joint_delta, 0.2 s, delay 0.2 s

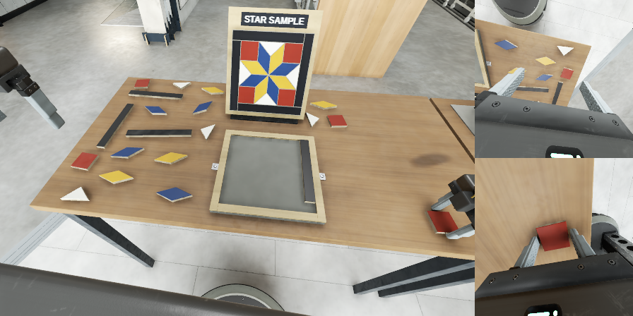R joints 116 69 -129 119 -73 1 43, 396 -465 18, 0 0 -100, -100 -7 0, 62. L joints -7 134 19 125 -67 39 143, 364 432 262, 0 0 -100, 0 100 0, 110. Torso joints 679. Base. Head 8 52. Camera 125 11 522, 61 9 -79, 14 -99 0

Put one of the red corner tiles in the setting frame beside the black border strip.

R499500500499501500500492
